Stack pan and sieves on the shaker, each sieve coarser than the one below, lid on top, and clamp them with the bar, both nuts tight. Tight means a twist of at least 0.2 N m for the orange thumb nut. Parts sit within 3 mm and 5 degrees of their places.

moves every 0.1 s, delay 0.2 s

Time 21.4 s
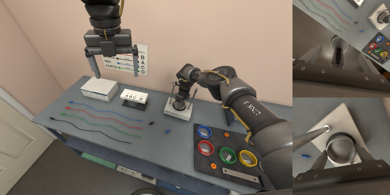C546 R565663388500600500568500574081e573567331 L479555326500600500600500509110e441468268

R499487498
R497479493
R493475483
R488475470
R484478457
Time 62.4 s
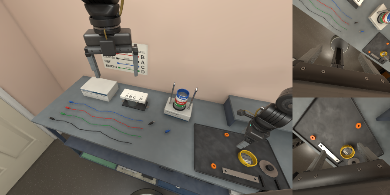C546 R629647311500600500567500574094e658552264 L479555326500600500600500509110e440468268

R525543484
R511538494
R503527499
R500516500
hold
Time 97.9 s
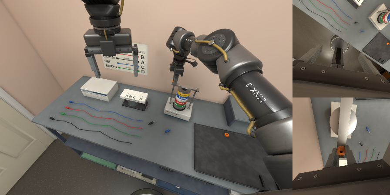C546 R548616394500600500494500400025e557539331 L479555326500600500600500509110e440468268

R498501500500561500500e500500500
R498501500500561500500e501499500
R498500500500562500500e498502500
R498500500500562500500e498502500
R498500500500562500500e499501500
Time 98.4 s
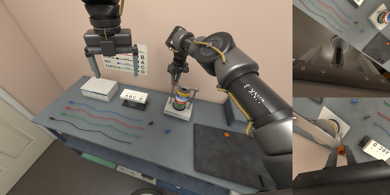C546 R548616394500600500406500466025e556540331 L479555326500600500600500509110e440468269

R498500500500561500500e499499499
R498500500500561500500e499500500
R498501500500561500500e499501500
R498501501500561500500e498501500
R498501501500562500500e499500500
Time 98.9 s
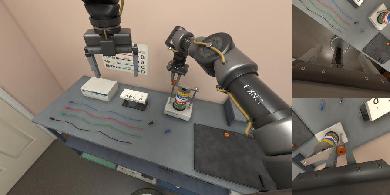C546 R548616394500600500423500564025e556541331 L479555326500600500600500509110e440468269

R498501501500562500500e498501500
R498501501500562500500e497502500
R498501501500562500500e499500500
R499500501500561500500e499500500
R499500501500561500500e499501500
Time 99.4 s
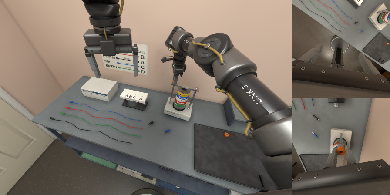C546 R548616394500600500517500599025e555541331 L479555326500600500600500509110e440468269

R499500501500561500500e500500500
R499500501500561500500e500500500
R499500500500562500500e501499500
R499500500500561500500e500501500
R499500500500561500500e496505500
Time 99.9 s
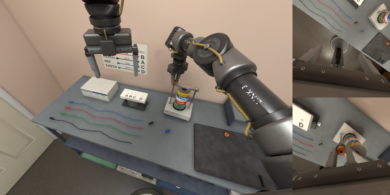C546 R548616395500600500594500535025e555541331 L479555326500600500600500509110e440468269

R499500500500557500500
R499500500500538500500
hold
R499500500500503500500
hold
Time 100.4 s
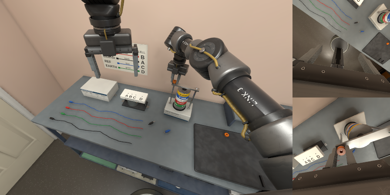C546 R548616394500600500583500445025e552544331 L479555326500600500600500509110e440468269

hold
R499500500500475500510
R499500501500450500500
R499500501500435500500
R500500500500434500500
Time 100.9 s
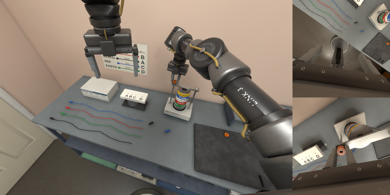C546 R548616394500600500591500459025e553544331 L479555326500600500600500509110e440468269

R501500500500434500500e510486499
R501500499500435500500e504493499
R500500499500435500500e501499500
R500499500500436501500e501500500
R500500500500435500500e499502500
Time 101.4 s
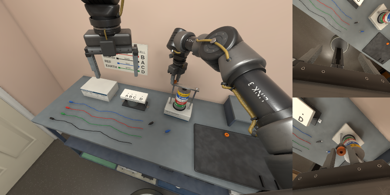C546 R548617394500600500583500556035e558537330 L479555326500600500600500509110e440468269

R500500500500435500500e499501500
R500500500500435500500e500499500
R500499500500435500500e501498500
R500499500500435500500e500499500
R500500500500435500500e500500500
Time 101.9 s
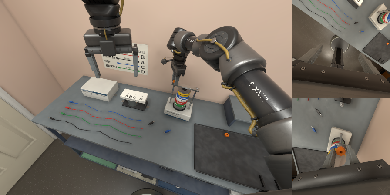C546 R548617394500600500476500597035e559537330 L479555326500600500600500509110e440468268

R500500500500435500500e500500500
R500500500500435500500e501499500
R500500500500435500500e500500500
R500500500500435501500e500501500
R500500500500435501500e500501500
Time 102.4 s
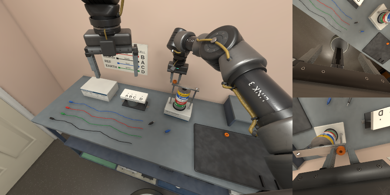C546 R548616394500600500402500521035e559536330 L479555326500600500600500509110e440468268

R500500500500435500500e500500500
R500500500500435500500e500499500
R500499499500434500500e500500500
R500499500500435500500e500500500
R500500500500443500479e500500500
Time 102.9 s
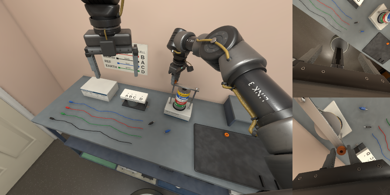C546 R548617395500600500429500429035e559536330 L479555326500600500600500509110e440468269

R500500500500484500500
R500499500500530500500e490514501
R500500501500559500500
R500500501500566500500e493510501
R500500501500567500500e500501500
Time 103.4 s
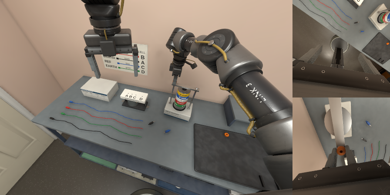C546 R548617394500600500462500407025e557538331 L479555326500600500600500509110e440468269

R500500500500567500500e501500500
R500500500500566499500e499500500
R500500500500566499500e500499500
R500500500500566499500e500499500
R500500500500566499500e499501501
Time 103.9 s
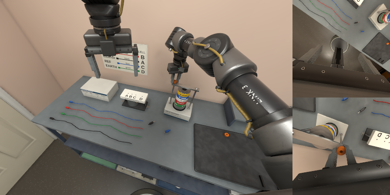C546 R548617394500600500401500483025e555541331 L479555326500600500600500509110e440468269

R500500500500566499500e499500500
R499500500500566499500e498501500
R499500500500567499500e498501500
R499500501500566499500e497501500
R499500501500565500500e499500499
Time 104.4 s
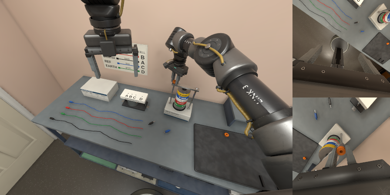C546 R548617395500600500442500581025e556541331 L479555326500600500600500509110e440468269

R499500501500566500500e500500500
R499500501500566500500e499501500
R499500501500566500500e500500500
R499500501500565500500e500500500
R499500501500566500500e500500500
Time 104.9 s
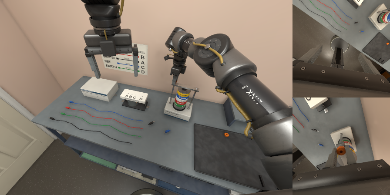C546 R548617394500600500549500587025e555541331 L479555326500600500600500509110e440468269

R499500501500566500500e500500500
R499500501500566500500e499501500
R500500501500565500500e493507499
R500500501500562500500
R500500501500542500500
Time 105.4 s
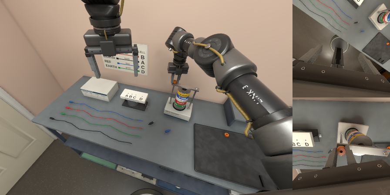C546 R548617394500600500599500484025e556541331 L479555326500600500600500509110e440468269

hold
hold
hold
R500500501500475500510
R500500501500450500509
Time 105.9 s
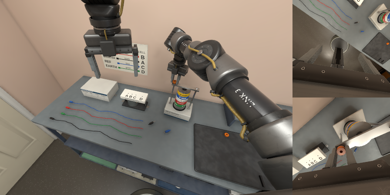C546 R548617394500600500580500440025e552546331 L479555326500600500600500509110e440468269

R500500501500436500500
R500500501500434500500
R500499500500435500500e511484499
R500499499500435500500e506493500
R500499499500435501500e502499500
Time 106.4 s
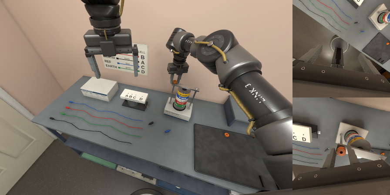C546 R548617394500600500597500522034e557539330 L479555326500600500600500509110e440468268

R500500500500435501500e501500500
R500500500500435500500e501499500
R500500500500435500500e499500500
R500500500500435500500e499501500
R500500500500434500500e500499500
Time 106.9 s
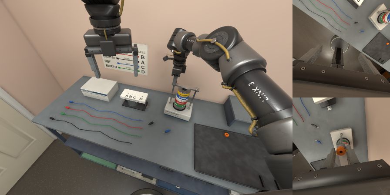C546 R548617394500600500534500594034e559537330 L479555326500600500600500509110e440468269

R500500500500434500500e500499500
R500499500500434500500e500499500
R500500500500435501500e501500500
R500500500500436501500e501500500
R500500500500435500500e500500500
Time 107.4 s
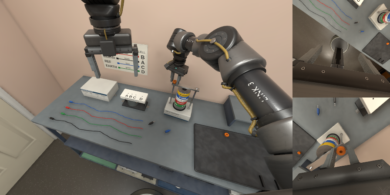C546 R548617394500600500423500563034e559536330 L479555326500600500600500509110e440468269

R500500500500435500500e500499500
R500499500500435500500e499500500
R500499499500435501500e501501500
R499500499500434501500e501501500
R500500500500435500500e500500500
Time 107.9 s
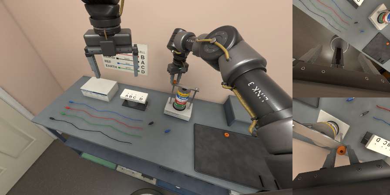C546 R548617394500600500409500459034e559536330 L479555326500600500600500509110e440468269

R500500500500435500500e499500500
R500500500500442500480e498502500
R500500500500483500500
R500499500500531500500e489515501
R499500500500559500500e489515501
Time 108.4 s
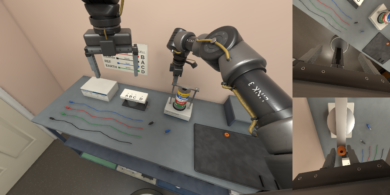C546 R548617394500600500488500401031e559536330 L479555326500600500600500509110e440468268

R499500501500566500500e494508501
R499500501500567500500e499502501
R500500501500566500500e500500500
R500500501500566500500e501500500
R500500501500565499500e499500500
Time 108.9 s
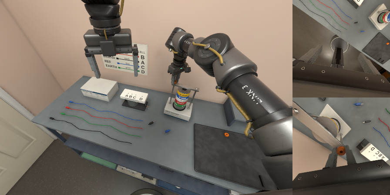C546 R548617394500600500411500455024e556541331 L479555326500600500600500509110e440468269

R500500501500566499500e500500501
R500500501500566499500e500500501
R500500501500566499500e499500500
R500500501500566499500e499500500
R500500501500565499500e499500500
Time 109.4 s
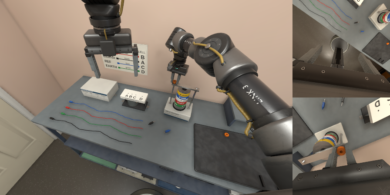C546 R548617394500600500420500561024e556541331 L479555326500600500600500509110e440468269

R500500501500566499500e498501500
R500500501500565499500e498501500
R500500501500565499500e498501500
R500500500500566499500e499500500
R500500500500566499500e499500500
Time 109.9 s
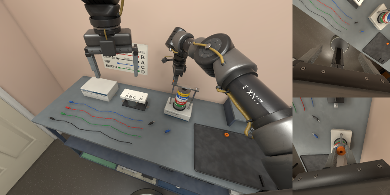C546 R548617395500600500519500598024e556541331 L479555326500600500600500509110e440468269

R500500500500566500500e499501499
R500500500500566500500e500500500
R500500500500565500500e500499499
R500500500500566500500e498502500
R500500500500565500500e492509500
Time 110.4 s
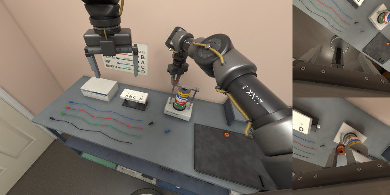C546 R548617394500600500597500525024e556542331 L479555326500600500600500509110e440468269

R499500500500562500500e489511499
R499500500500541500500
hold
hold
R500500500500500500500
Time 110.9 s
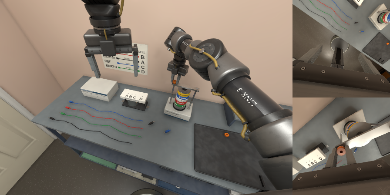C546 R548617394500600500579500438024e553545331 L479555326500600500600500509110e440468269

hold
hold
R500500500500475500510
R500500501500450500500
R500500500500436500500e519476499
R500500499500435500500
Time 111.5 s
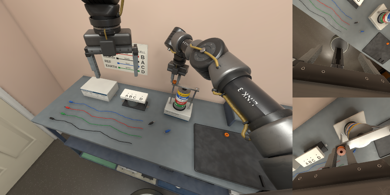C546 R548617394500600500584500445026e553544331 L479555326500600500600500509110e440468269

R500499499500435500500e509487499
R500499500500435501500e500498499
R499499500500435500500e498502500
R499500500500435500500e499501500
R500500500500435500500e501499500
